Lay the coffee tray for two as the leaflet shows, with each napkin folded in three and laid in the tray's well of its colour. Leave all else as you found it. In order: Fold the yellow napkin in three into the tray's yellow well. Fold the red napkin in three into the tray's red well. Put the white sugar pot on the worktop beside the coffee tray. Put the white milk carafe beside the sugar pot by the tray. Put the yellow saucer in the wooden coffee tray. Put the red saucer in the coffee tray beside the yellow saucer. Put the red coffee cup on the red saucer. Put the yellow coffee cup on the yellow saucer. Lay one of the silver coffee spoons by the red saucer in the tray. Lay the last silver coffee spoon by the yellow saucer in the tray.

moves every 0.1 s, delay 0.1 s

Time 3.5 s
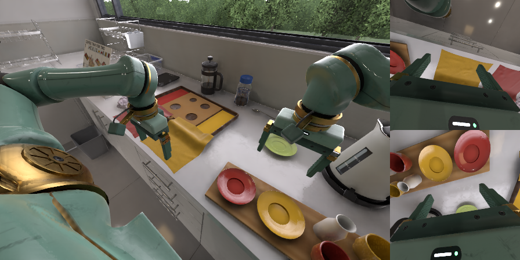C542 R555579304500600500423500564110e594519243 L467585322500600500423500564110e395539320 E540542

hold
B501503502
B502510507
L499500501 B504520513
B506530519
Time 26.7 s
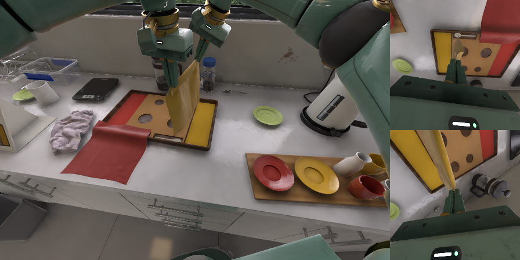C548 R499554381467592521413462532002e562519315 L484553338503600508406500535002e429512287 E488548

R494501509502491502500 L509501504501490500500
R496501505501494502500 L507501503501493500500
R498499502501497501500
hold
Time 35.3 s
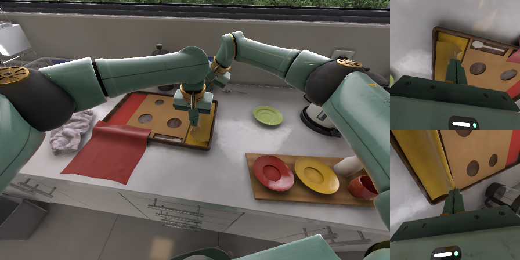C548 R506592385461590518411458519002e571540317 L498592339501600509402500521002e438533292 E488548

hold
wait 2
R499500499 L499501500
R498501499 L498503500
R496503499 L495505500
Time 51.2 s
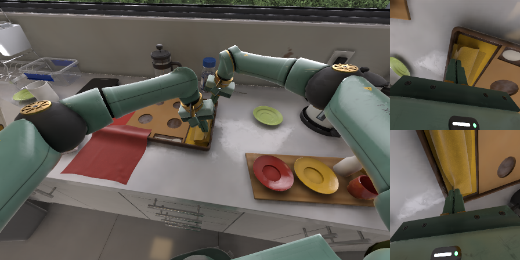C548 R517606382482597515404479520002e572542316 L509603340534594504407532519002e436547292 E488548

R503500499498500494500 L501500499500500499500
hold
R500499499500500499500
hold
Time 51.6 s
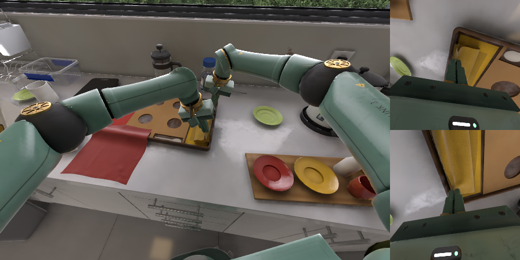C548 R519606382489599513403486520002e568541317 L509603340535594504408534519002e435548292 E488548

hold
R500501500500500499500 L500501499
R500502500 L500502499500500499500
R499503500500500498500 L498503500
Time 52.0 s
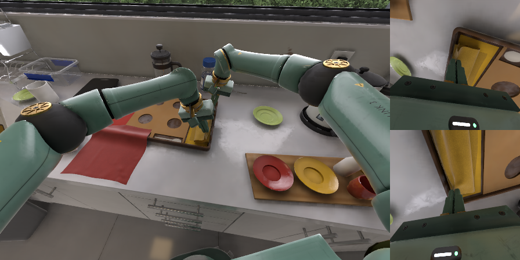C548 R519606382490599513403487520002e568541317 L509603340535594504408534519002e435548292 E488548

R498504500500500498500 L497504500500500498500
R497504500499500497500 L496504500
R496503500499500497500 L496503500499500498500
R496502500500500497500 L496503500499500498500
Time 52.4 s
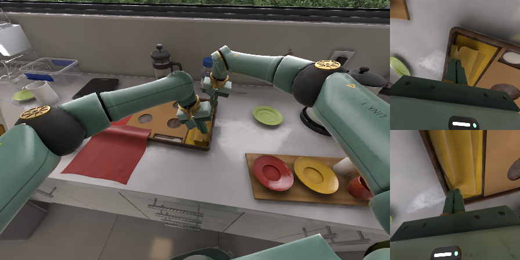C548 R518608382493599512403491520002e565541317 L508605340537593504409536519002e434550291 E488548

R496502500500500497500 L495503501500500498500
R496502500499500497500 L494503501500500498500
R496502500499500497500 L494503501499500498500
R496502500500500496500 L495502500499500498500
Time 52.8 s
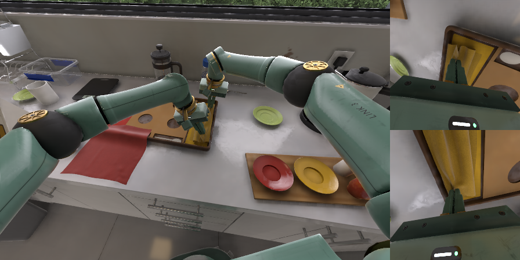C548 R516609382497599511402495521002e559542318 L506607341540592503410539519002e431552291 E488548

R496502500500500496500 L496502500500500498500
R496501500500500497500 L497502500500500498500
R498500500500500498500 L498501500500500498500
R499500500
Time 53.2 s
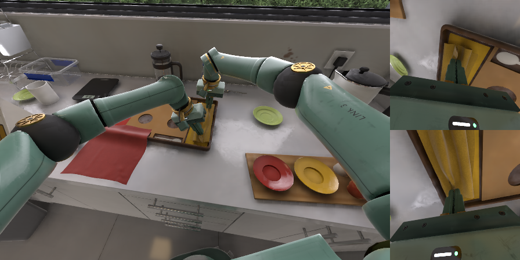C548 R514610383502599511402500520002e554542317 L504608341543590502411541519002e429554290 E488548

hold
hold
hold
R500499499499500500506 L500499499500500501515
R500499499499500500509 L501499499500500502510
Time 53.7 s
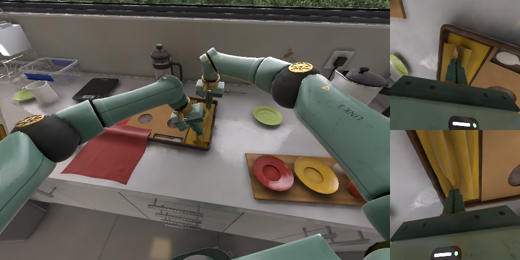C548 R514610383503599511402500520002e553542317 L504608341543590502411542519002e429554290 E488548

R500500499500500500500
R500500500501500500506 L500499500501500501505
L500499500501500502500
R500499499500500500505 L501499499500500502509
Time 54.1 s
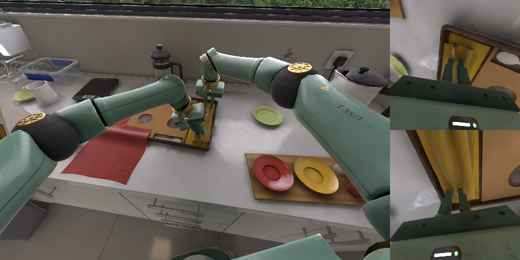C548 R514610383503599510402500520017e552543317 L504608341541591503410540519014e430553290 E488548

L502498499500500502500
L501498499
hold
hold
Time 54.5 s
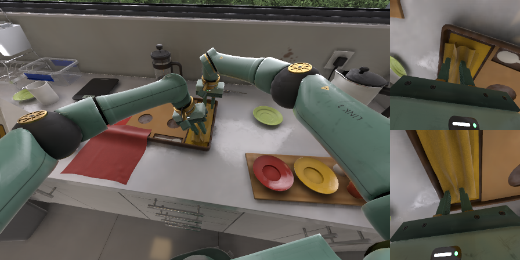C548 R514610383503599510402500520022e553542317 L505607341539592503409538519023e431552291 E488548

hold
R501497499499500500500 L501498499500500500503
R500494499499500500496 L501496499500500500495
R499493498498500501500 L501494499
R498495497497500501482 L501494499500500500482
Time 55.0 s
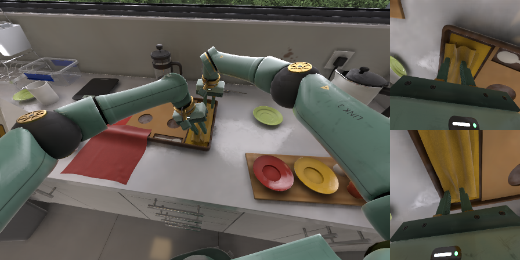C548 R514609383503600509402501520018e552542317 L505606341539592503409538519018e431552291 E488548

R498498496497500501500 L502495499
R498502496498500500500 L503497498
R500506496
R500508497
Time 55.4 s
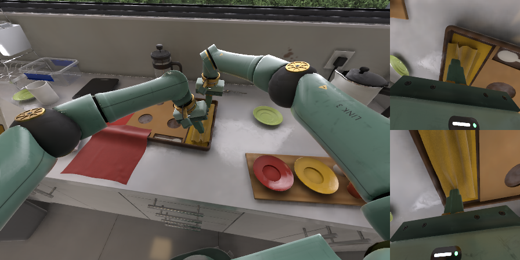C548 R514609381501600506402500520000e551542317 L505605341539592503409538519000e431551291 E488548

R500508498 L500499499
R499507499
R500505500
R500503500
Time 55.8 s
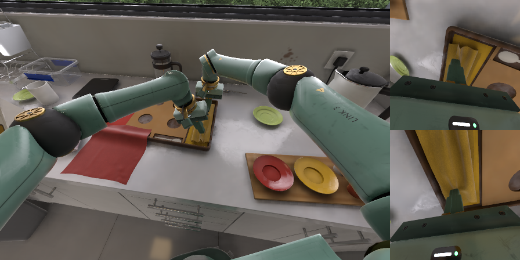C548 R513612381502600505402501520000e551544317 L506605341539592503409538519000e431551291 E488548

R500502500
hold
hold
R501501500500500500514
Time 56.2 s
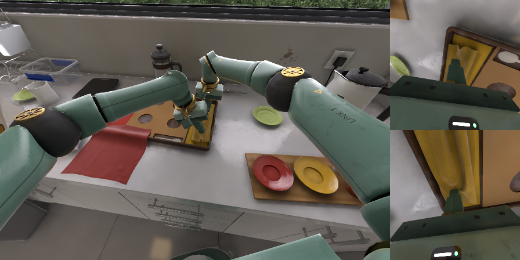C548 R513613381502600505402500520000e550545317 L506605341539592503409538519000e431551291 E488548

R501501499500500500508
R501501499
hold
R501501499500500500505
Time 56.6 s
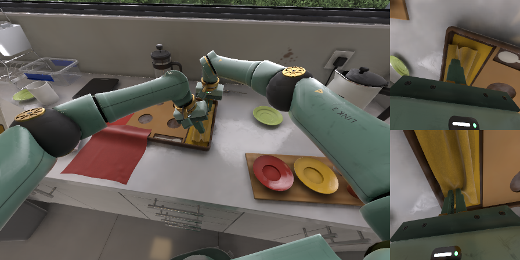C548 R514613381501600505402500520007e551544317 L506605341539592503409538519000e431551291 E488548

hold
hold
hold
R500500500500500500504
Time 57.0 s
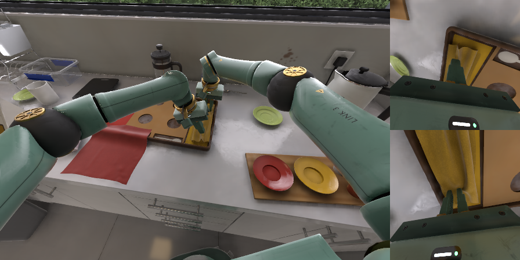C548 R514613381501600505402500520011e551544317 L506605341539592503409538519000e431551291 E488548

R501501500
R501501499500500500505
hold
hold
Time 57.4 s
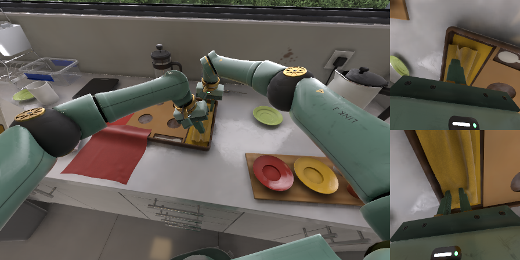C548 R514613381501600505402500520019e551544317 L506605341539592503409538519000e431551291 E488548

hold
R500497499 L500500499500500501500
R500492499500500502500 L501500499500500502500
R500484500501500504500 L501499499500501503500
R500479500502500506503 L501499498500501505500
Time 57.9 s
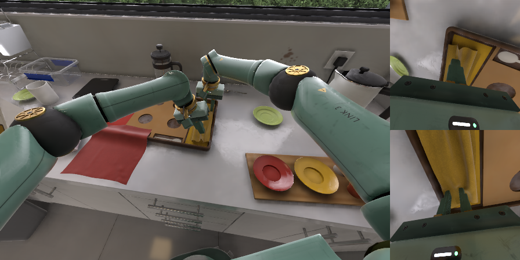C548 R514612380500600505402499520020e553543317 L506605340537593503409536519000e432550291 E488548

R501478499503500510500 L500500498500500509500
R503477498503500513500 L500500498501500512500
R506476497504501514500 L500500498501500514500
R507476496504501515504 L500501498501500514500
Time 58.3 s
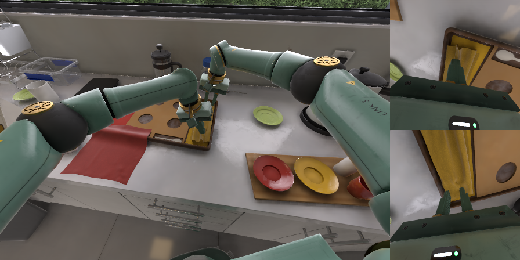C548 R514603381487599509403485520023e565539317 L506605340526596503405525520000e437547292 E488548

R509477496504500515500 L500501498501501513500
R510480496504500513500 L500501498501501512500
R509485496503500510500 L501500498501500510500
R507490496502500507500 L501500499500500507500
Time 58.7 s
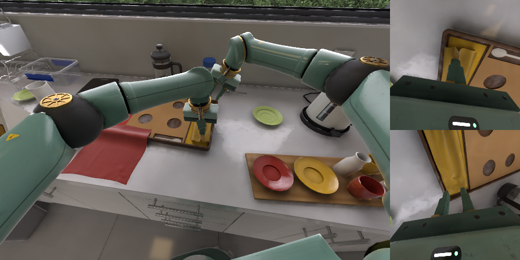C548 R518593379467593516409465519027e582539314 L506605339507600504402506521000e446543292 E488548

R503494497 L500500499500500504500
R500497499500500502504
hold
R500500500500500500497 L500499500
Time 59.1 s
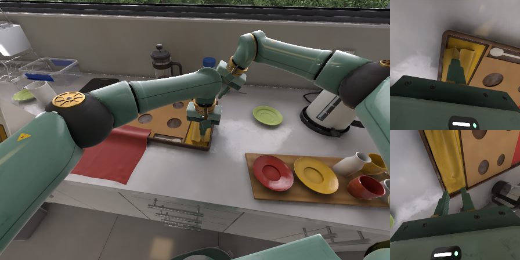C548 R519590378461590517411458519031e587539312 L506606339500600504402499520000e451543291 E488548

hold
R500500499
hold
hold
hold
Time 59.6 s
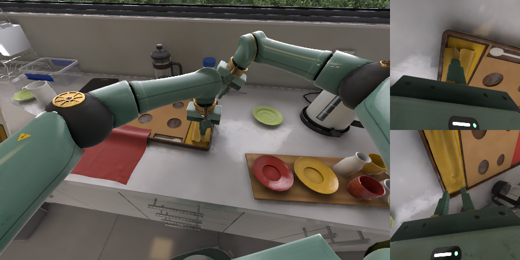C548 R519590378461590517411458519028e587539312 L506606339500600504402499520000e451543291 E488548

L498500499500500500514
L496500499500500500512
L494500499499500500500
L493500499499500500503
L494502500499500500500
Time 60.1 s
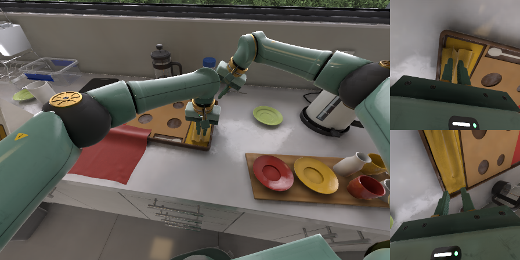C548 R519590378461590517411458519028e587539312 L505606339500600503402500520012e449543292 E488548

L496503500499500500500
L499506500498500501500
L500508499
L500508499499500500500
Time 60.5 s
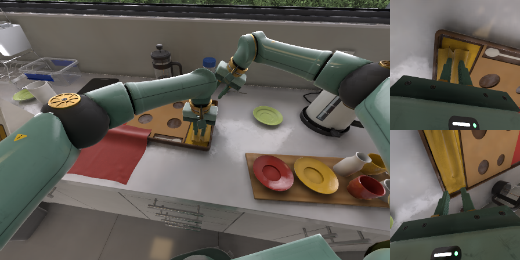C548 R519590378461590517411458519028e587539312 L503607339500600501402500520016e449544291 E488548

L499507499
L499505499
L500503499
hold
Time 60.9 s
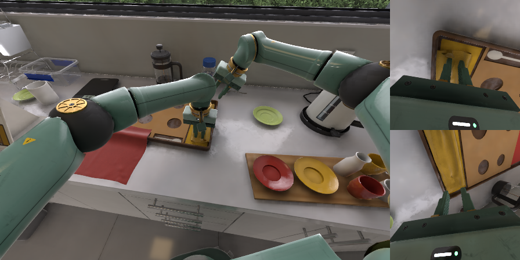C548 R519590378461590517411458519028e587539312 L503611339500600500402500520016e450546291 E488548

hold
L500501499500500500505
hold
hold
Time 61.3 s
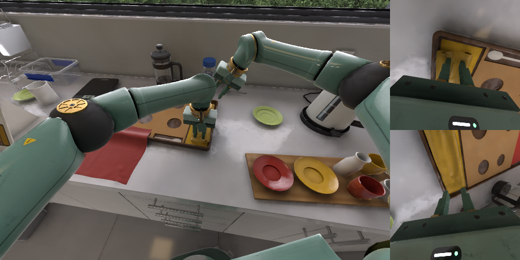C548 R519590378461590517411458519028e587539312 L503611339500600501402500520021e450546291 E488548

hold
L501501500500500500505
hold
L501501499500500500505
hold
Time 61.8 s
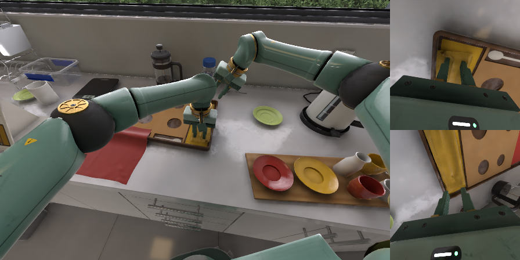C548 R519590378461590517411458519028e587539312 L503611339500600500402500520026e450546291 E488548

L500501499500500500505
hold
L501501499500500500505
hold
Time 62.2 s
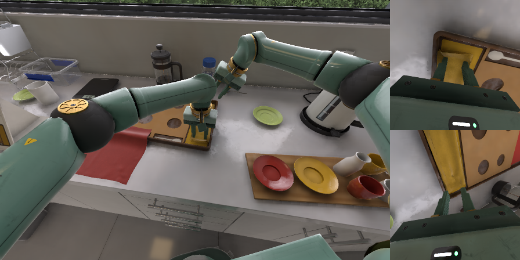C548 R519590378461590517411458519028e587539312 L503611339500600500402500520035e450546291 E488548

hold
hold
R499502501500500498503 L500496500
R497504502499500496494 L500491500500500499500
R494508503498500494500 L500485500500500497500
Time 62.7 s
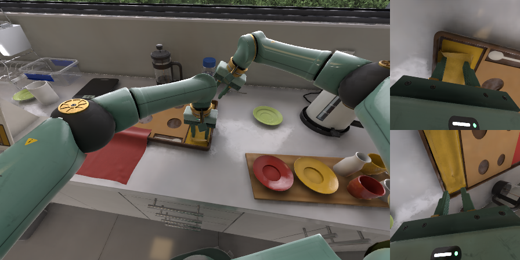C548 R519591379462591517411459519030e586539312 L504610339500600500402500520040e450546291 E488548

R492511503498500493500 L499481499500500496503
R492512504498500492500 L496479498499500496503
R493512504498500491500 L493480497499500496494e483487501
R492512504498500491500 L488482497499500495500e477487501
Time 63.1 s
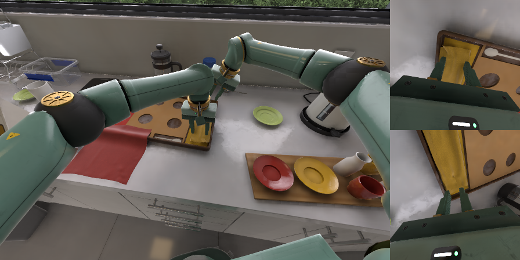C548 R517595380471595514407468520022e578539315 L503603339505600500402505520043e446542292 E488548

R491512504498500491497 L483483496498500495500e473491500
R493512504498500491500 L480483495498500495500
R494511504498500491500 L479484495499500496497
R496510503498500492500 L479485494499501496500
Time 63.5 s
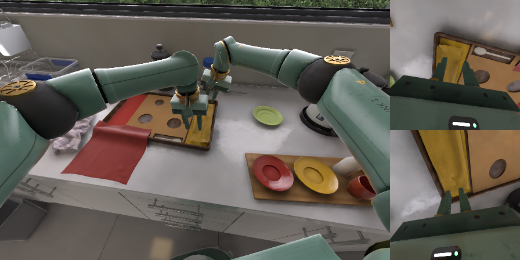C548 R514601382484598511404482520019e565539317 L496596337512599498403512520037e435538292 E488548

R497509502498500492500 L478485493499502497500
R498508501499500494500 L476486493499505500500
R497506501499500496500 L475487492500508502497
R499505502499500497500 L474488491501509503507
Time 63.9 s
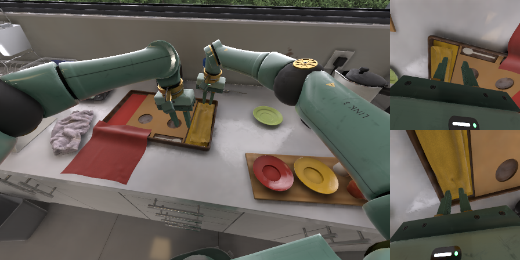C548 R512605383494600508402493521019e553541317 L487590335515599497404516524034e423535290 E488548

R498504501499500497500 L472488491501509503500
R498505500499500497500 L473489492500509503500
R499506500499500497500 L477492494500509503497
R500508501 L485495497501508503507
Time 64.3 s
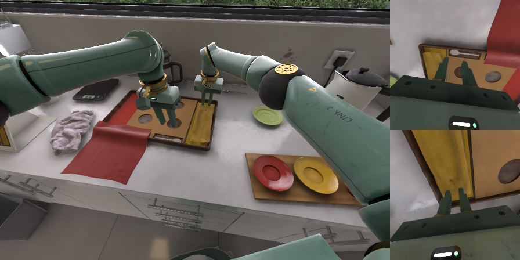C548 R511608384499600506402497521019e544543316 L475585331511599497408512536031e414532287 E488548

R500509500500500498500 L492498498501506503500
R500511499e479511493
R500510499
R500506499
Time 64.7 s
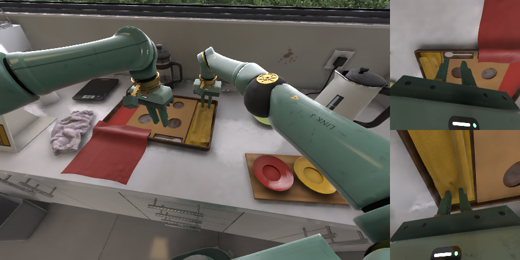C548 R511612384501600505402500521019e536547314 L471584331508600497411508544028e411531286 E488548

R501502499500500500497
R501501500500500500509 L501499500500501500500
R500501500
L500500500
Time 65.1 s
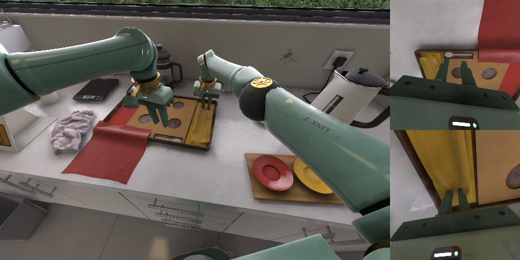C548 R511613384501600505402500521018e535548314 L471584331508600497411508545028e411531286 E488548

hold
hold
hold
R501501500500500500505
R501501499500500500509e506499502
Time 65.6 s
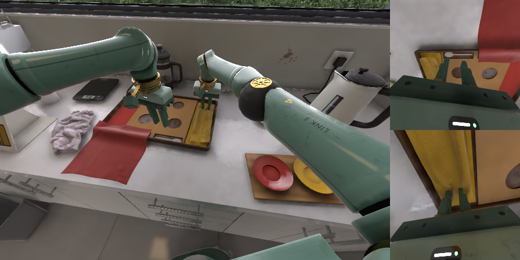C548 R511613384501600505402500521018e535548314 L471584331508600497411508545028e411532286 E488548

R502501499e509498503
R502501499500500500505e510498504
R502501499e509498504
R502501499500500500504e508498503
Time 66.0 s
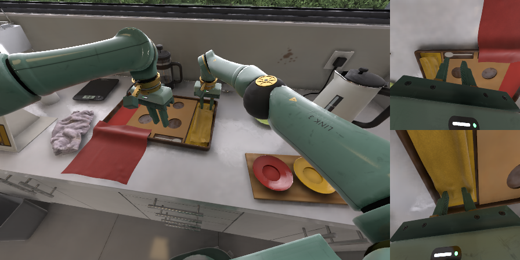C548 R512613384501600505402500521031e537548315 L471584331508600497411508545028e411532286 E488548

Re506499502
R503501500500500500505
hold
hold
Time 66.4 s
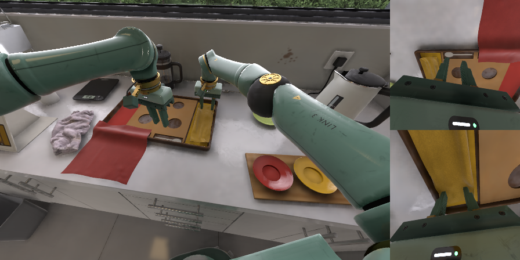C548 R513613384502600505402500521039e540547315 L471584331508600497411508545028e411532286 E488548

hold
R501495499
R500488499500500501497
R500478498501501503500
R499471495501503504497
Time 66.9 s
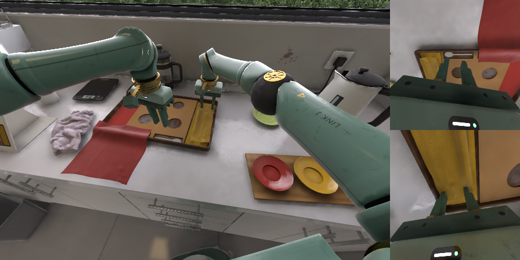C548 R513611384501600505402500521037e542545316 L471584331508600497411508545028e411531286 E488548

R501467490502506506500
R502466485502508507496
R504467481502508508500
R505470479501507507500
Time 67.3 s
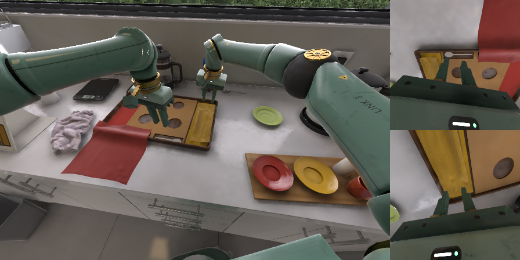C548 R513598381494599509404492528030e559535317 L471584331508600497411508545028e411532286 E488548

R505478481501506505500
R503485486500504504500
R501493492
R500497497500501501503
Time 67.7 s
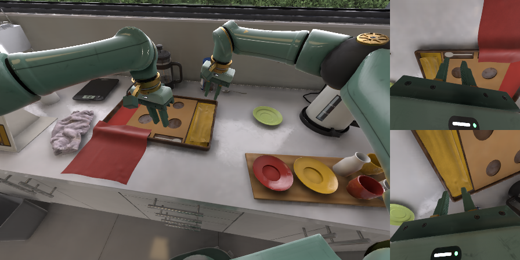C548 R514589373487598512408484536030e573529316 L471584331508600497411508545028e411532286 E488548

hold
R500499499500500500495
hold
hold
